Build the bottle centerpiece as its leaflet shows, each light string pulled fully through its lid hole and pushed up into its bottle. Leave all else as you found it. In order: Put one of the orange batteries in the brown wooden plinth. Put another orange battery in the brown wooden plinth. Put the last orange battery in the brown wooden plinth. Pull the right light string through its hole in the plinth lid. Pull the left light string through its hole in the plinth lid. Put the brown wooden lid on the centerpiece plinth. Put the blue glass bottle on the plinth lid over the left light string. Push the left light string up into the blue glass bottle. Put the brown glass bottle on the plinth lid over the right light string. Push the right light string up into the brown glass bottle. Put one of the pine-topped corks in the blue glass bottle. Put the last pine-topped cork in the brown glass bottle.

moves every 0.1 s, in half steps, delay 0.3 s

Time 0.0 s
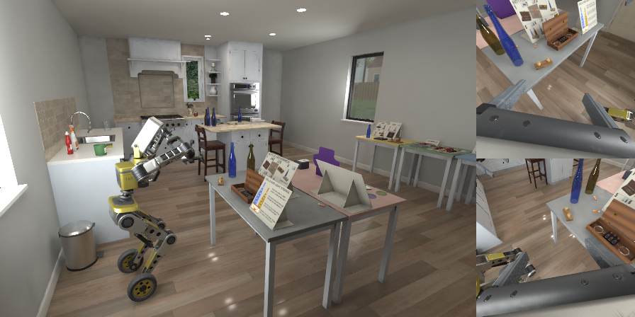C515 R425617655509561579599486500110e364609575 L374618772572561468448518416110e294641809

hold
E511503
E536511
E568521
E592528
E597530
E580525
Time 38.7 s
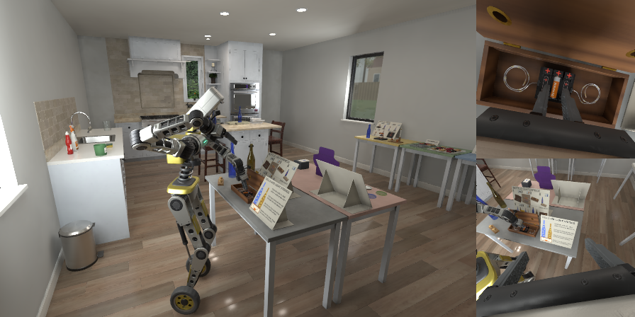C515 R484563552559561553574486435110e385554531 L513675692526596512542500409022e469621752

L517416577500486500503
L518432591498482500500
L519448601496478500500
L519466609496474500500
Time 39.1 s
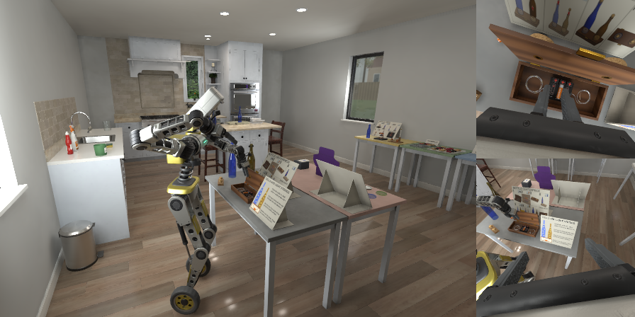C515 R484563552559561553574486435110e385554531 L516654705526596514549499413025e467609761

L518480615498470500504
L518496617498466502500
L516510615496464502500
L516524613496460502500
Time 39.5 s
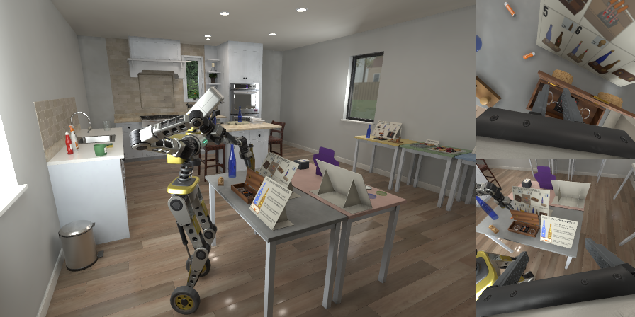C515 R484563552559561553574486435110e385554531 L519646726523596515563497422030e459597769

L516534613498458504504
L515542609500458504500
L515548607502458504500
L519554603502458502500
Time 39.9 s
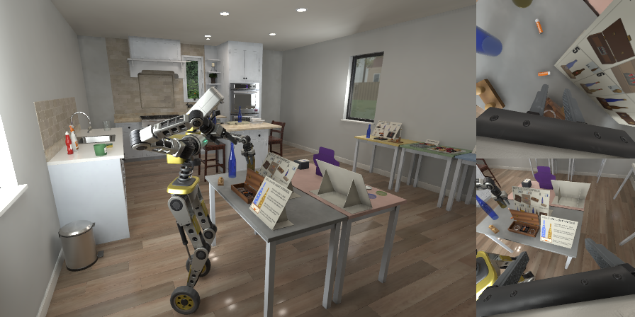C515 R484563552559561553574486435110e385554531 L524649751516597518583497444034e451587773

L521558599504458502500
L522562592506462499500e538542481
L523564586506466499500e544544474
L518560567506476499500e540544472
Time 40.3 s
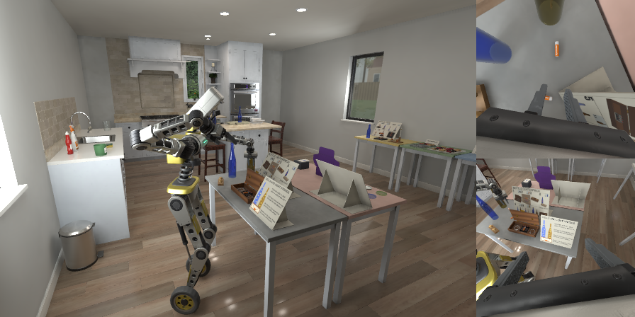C515 R484563552559561553574486435110e385554531 L528662778505597523597500477033e455594771

L512554541504486500500
L508532519
L504512504
L502502500
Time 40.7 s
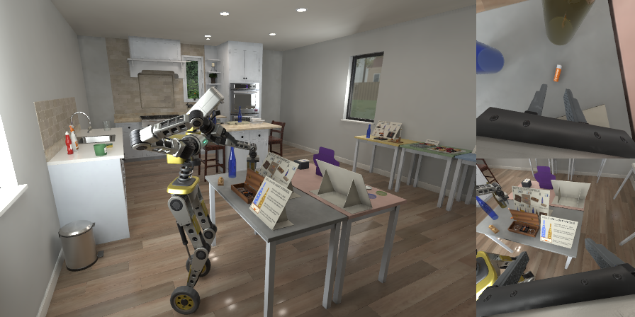C515 R484563552559561553574486435110e385554531 L532675793501596526600500496033e463603765

L500500500502500500500
hold
hold
L501528506500504500497
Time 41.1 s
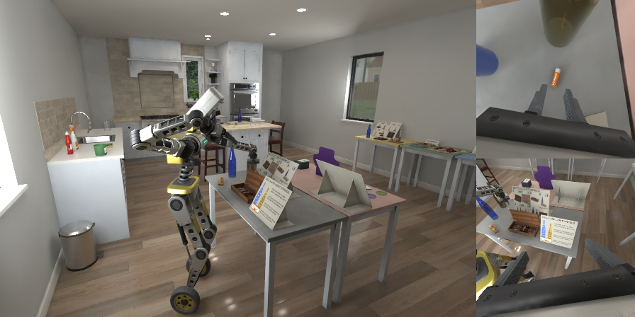C515 R484563552559561553574486435110e385554531 L533676793501596527600500497033e464604765

L501552514500508500495
L501558516500508500500
L501550516
L501544512500502500500
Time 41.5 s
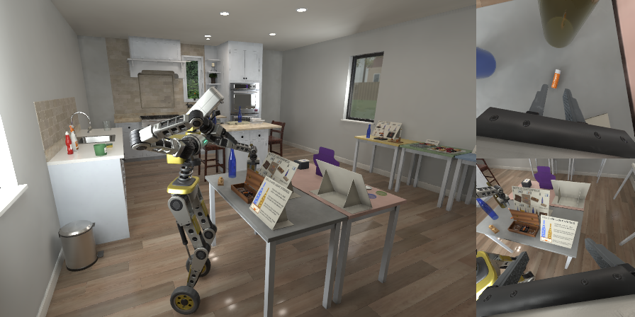C515 R484563552559561553574486435110e385554531 L533682795501596527600500494028e465607763

L501534508
L503520506
L502510504
hold
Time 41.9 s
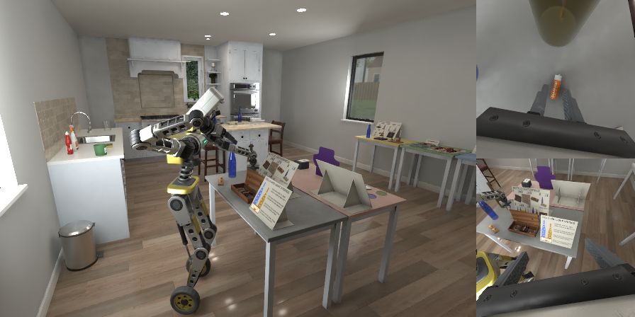C515 R484563552559561553574486435110e385554531 L533692798502596527600501492028e469611758

hold
L500500500500500500471
hold
hold
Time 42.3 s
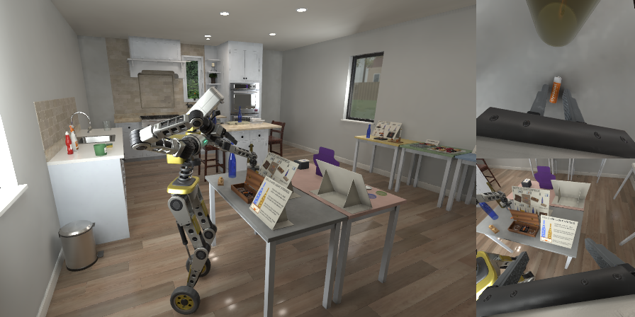C515 R484563552559561553574486435110e385554531 L533693798502596527600500491028e471612757

hold
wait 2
L499474492
L498446482
L499424468500502498500
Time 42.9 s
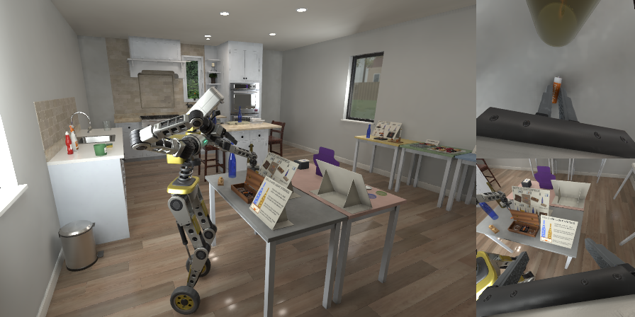C515 R484563552559561553574486435110e385554531 L533693798502596527600500492013e471612757

L502412452498506498500
L504410435498510500500
L507416419498512498500
L508426405498518498500
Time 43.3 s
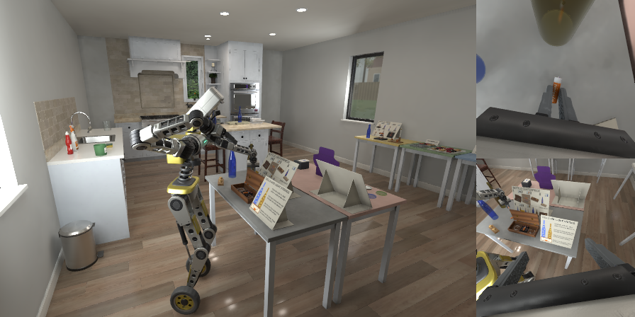C515 R484563552559561553574486435110e385554531 L533680793504596528600499490013e463604765

L507436397498524496500
L507446393498528496500
L507452389498532496500
L508458385498536496500
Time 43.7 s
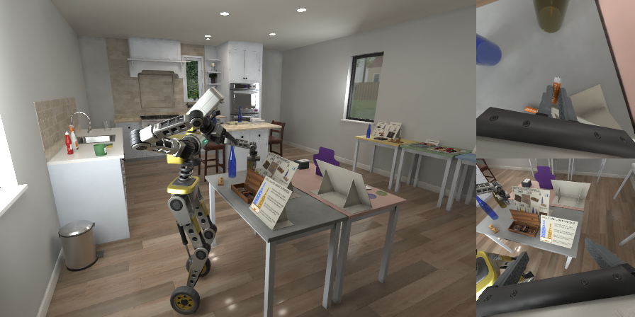C515 R484563552559561553574486435110e385554531 L534664777507596526598498481013e459598769

L506462383498540496500
L502464381497542494500
L500466382497546494500
L498468382500548496500
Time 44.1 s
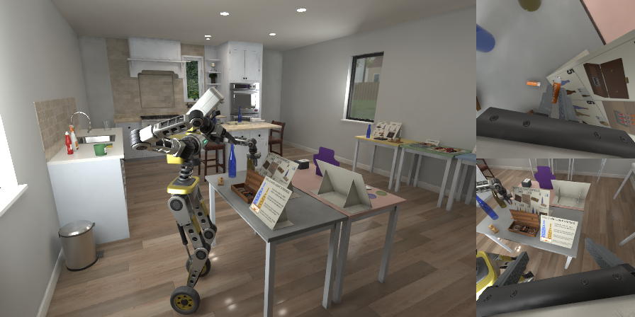C515 R484563552559561553574486435110e385554531 L535652749518596522589494454013e461598768

L496470382502550496500
L494470380501552494500
L490472380499554494500
L488476381500554496500
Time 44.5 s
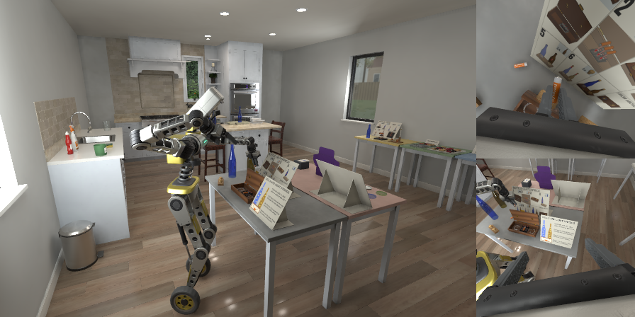C515 R484563552559561553574486435110e385554531 L534646726527595514571491430013e465601765

L486478379502554496500
L483482377502554496500
L480488379502554496500
L478494383502552496500
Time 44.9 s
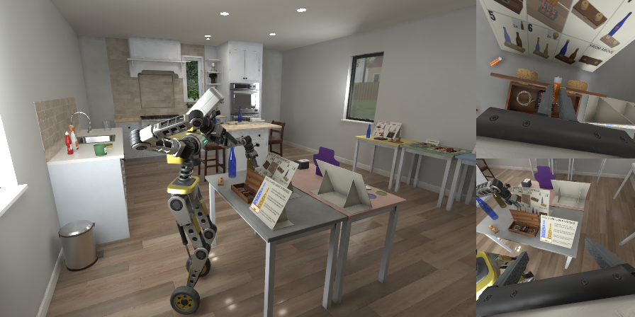C515 R484563552559561553574486435110e385554531 L532640700534594503536489407013e475606757

L479498393502546498500
L486500435502528498500
hold
hold
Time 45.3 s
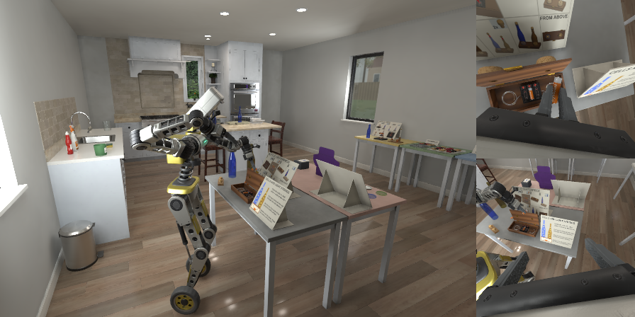C515 R484563552559561553574486435110e385554531 L526637670535593489491491401013e489611740

L500500502
B500500501
B500500508
B500500520
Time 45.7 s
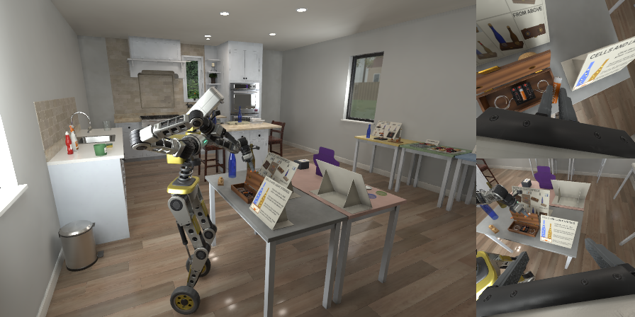C515 R484563552559561553574486435110e385554531 L525637665535593486483492402013e490611738

L500500502 B500500534
R502500502 B500500547
L500500502 B501500558
B501500565
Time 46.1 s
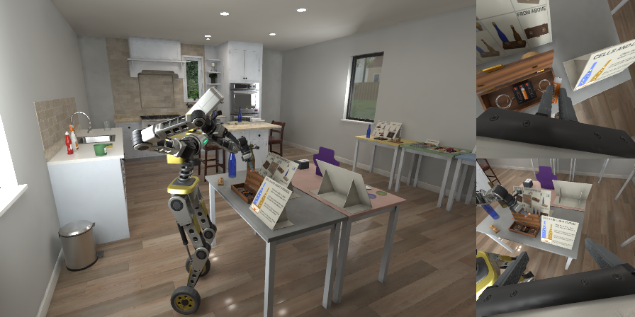C515 R487563554557561555576486437110e388554530 L524637668535593487486492401013e487611740

R502500502 L500502502 B501500570
B500500571
B500500570
B500500565
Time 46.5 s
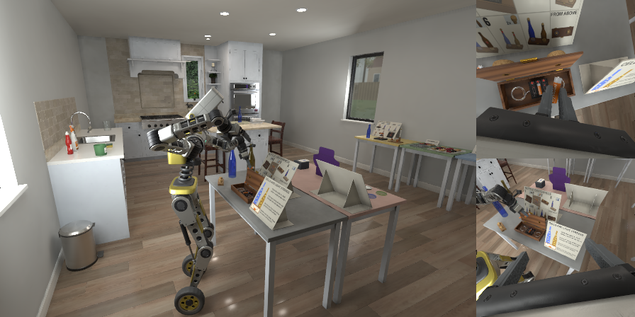C515 R502563567547561564586486451110e409554527 L520637686537593494503492400013e471611751

B501500558
B501500548
B500500536
R499500497 L501498498 B500500521
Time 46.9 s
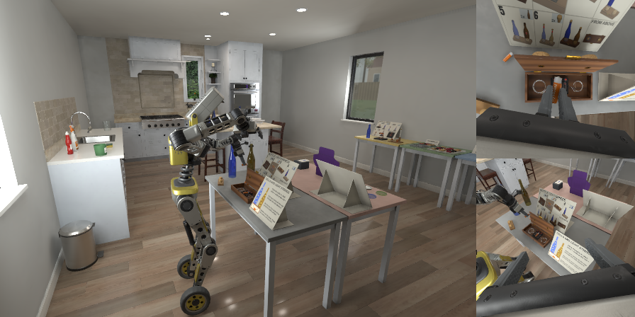C515 R519563590531561573595486472110e440554529 L507637710538593502526492404013e442611762

B500500508
R500500496
L501500498
hold
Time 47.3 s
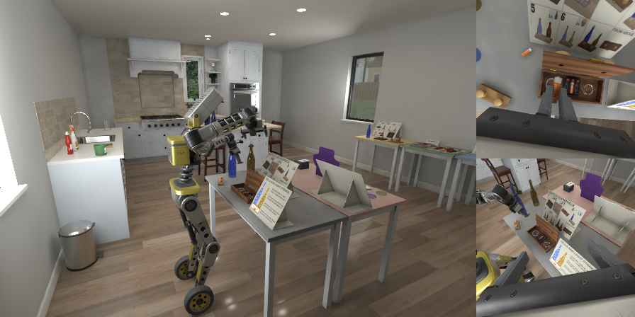C515 R524563600524561576597486481110e448554531 L501637718537593506535492407013e434611763

hold
L502504496
L509524482502498505500
L517550464506494512500
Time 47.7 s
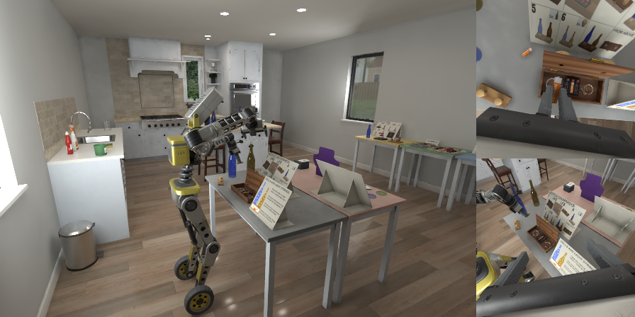C515 R523563599524561576597486481110e448554531 L501637718537593506535492407013e434611763

L527572448508494515500e558514457
L532584442510494516500e564510449
L529590443512496512500e557520441
L522594444511498510500e548520441
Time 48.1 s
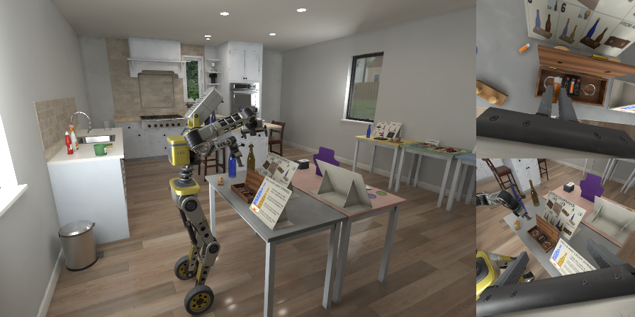C515 R523563599524561576597486481110e448554531 L504644712531594509538497408013e439614759

L512600457508498506500e530516455
L504600473505498503500e511524468
L498586486
L498566495500500500500
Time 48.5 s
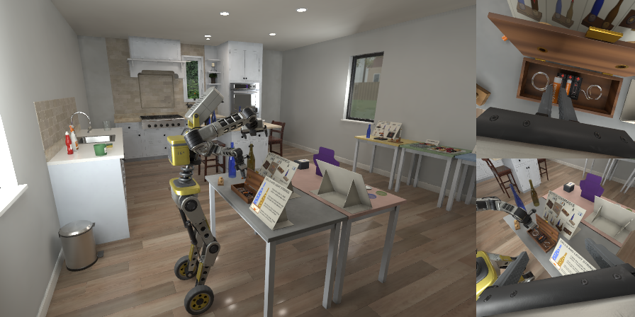C515 R524563599524561576597486481110e448554531 L510668699522596520541509409013e453618745

L498536499
hold
L500500500
hold
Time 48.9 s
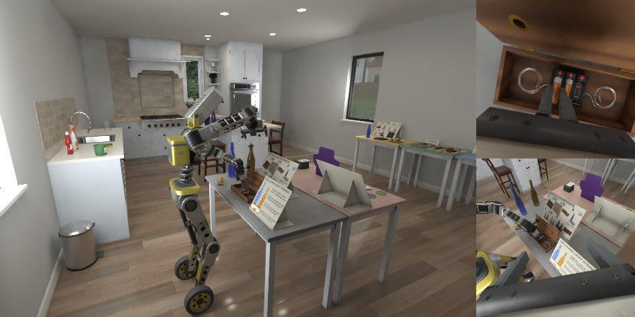C515 R524563599524561576597486481110e448555531 L510682697521596521541511409013e452623741

L500500500501500498500
L502506501505500489500
L502514501509500480500
L502516501510500478500
L502514501508500484500e497500501
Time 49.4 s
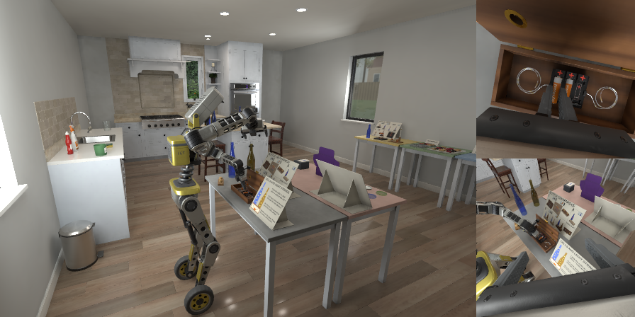C515 R524563599524561576597486481110e448555531 L510682697523595521541510410013e451624741

L500508500504500491500e502494501
hold
hold
hold
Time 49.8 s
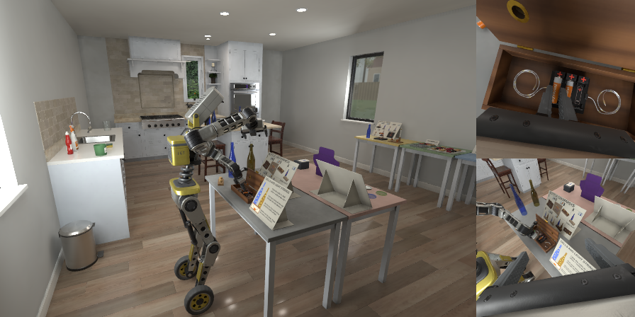C515 R523563599524561576597486481110e448554531 L510686697535589527543510410013e450624741

L498502499499500502507
L496504498
L495506497498500504500
L497508496496500509500
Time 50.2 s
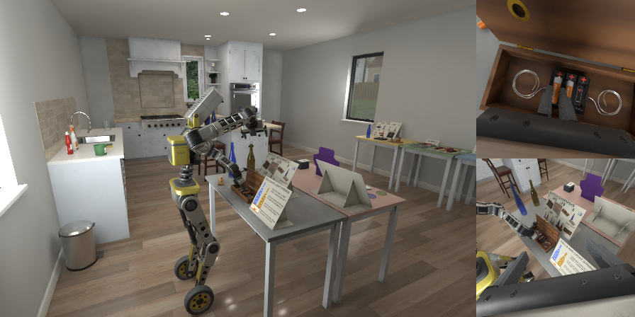C515 R523563599524561576597486481110e448554531 L510686697536589527543510410013e450624741

L499512497492500516500
L499512497490500522500
L496512498491500520500
L496514498
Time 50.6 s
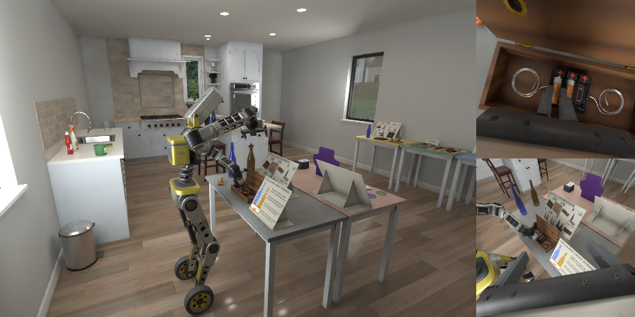C515 R524563599524561576597486481110e448554531 L510688697530592525542511410013e451624740

L496518498497500505500
L496518500
L496516500
hold
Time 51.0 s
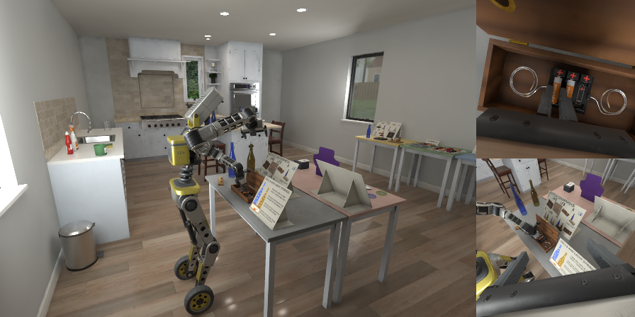C515 R523563599524561576597486481110e448554531 L510689697522595521541511410013e452624739

hold
hold
L497506501499500502490
L499500502499500502514
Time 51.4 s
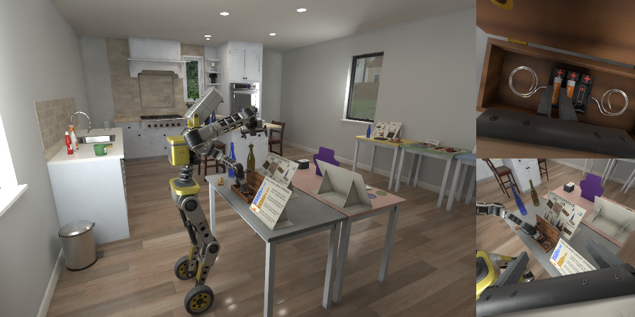C515 R523563599524561576597486481110e448554531 L510689697522595521541511410013e452624739

L499498502499500502504
L503496495
L499478493
L495458497
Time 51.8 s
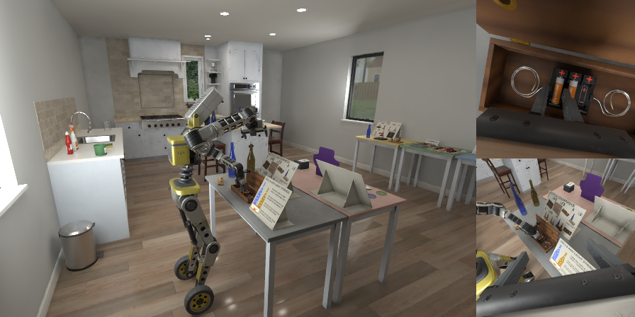C515 R523563599524561576597486481110e448554531 L509689698521596521542511410021e452624740

L493440510499504502500
L494434531499512506507
L492450563497524512500
L490470591495534515504
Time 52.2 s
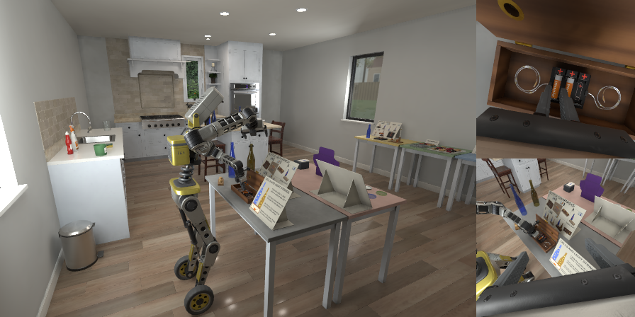C515 R523563599524561576597486481110e448554531 L509683697521596520541510409017e452622741

L486490604492540516500
L488502605489544515504
L492502605487544509500
L498492606486542502500
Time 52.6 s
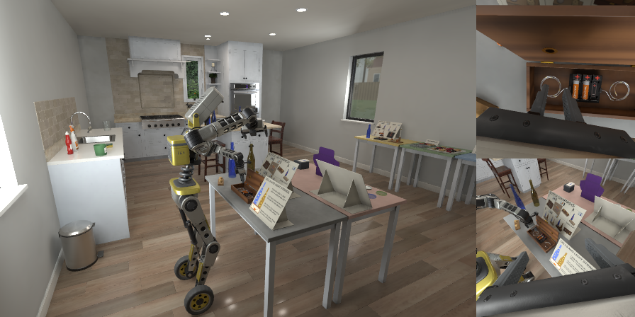C515 R523563599524561576597486481110e448554531 L507673712516598514521511403028e448614752

L506484605488538492500
L513482604489532486500
L520490598493524483500
L526502590497518483505
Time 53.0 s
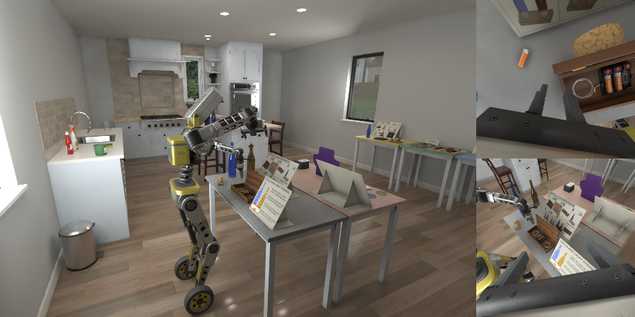C515 R523563599524561576597486481110e448554531 L506672736513599500488501401032e436607765

L524524560500512487500
L519538529502506492497
L510528507
L504510502
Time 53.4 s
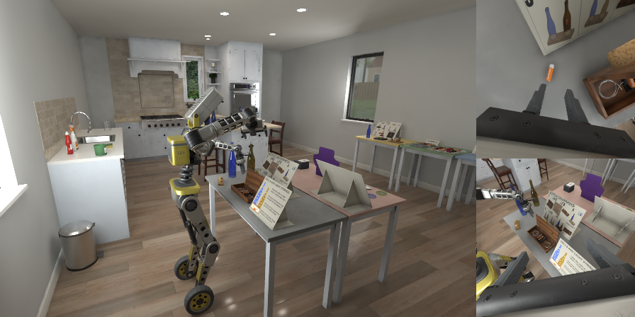C515 R523563599524561576597486481110e448554531 L511671756524597492472499404037e428604769

hold
hold
hold
hold
L506526496500500500496
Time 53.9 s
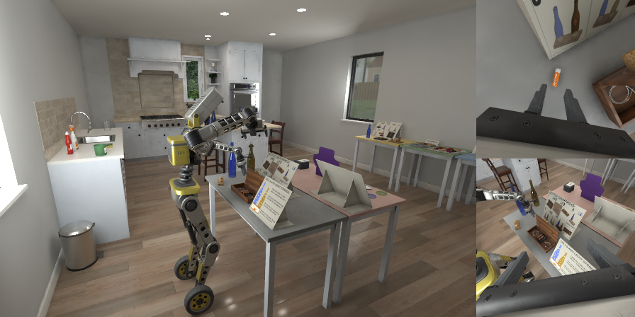C515 R523563599524561576597486481110e448554531 L513676758526596492470500405034e429606768

L513552495500500500494
L515558496
L515550496
L512544497
L510536498
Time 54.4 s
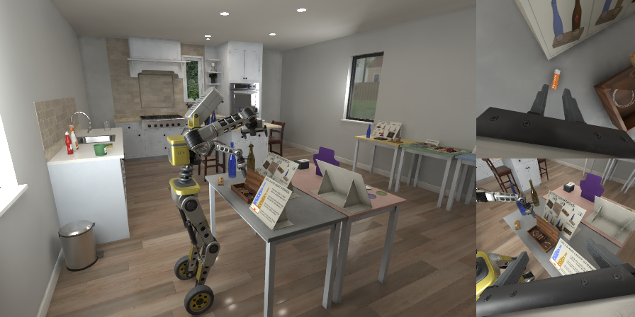C515 R524563599524561576597486481110e448554531 L515683758526596492470500405028e432610765

L505522498
L503510499
hold
hold
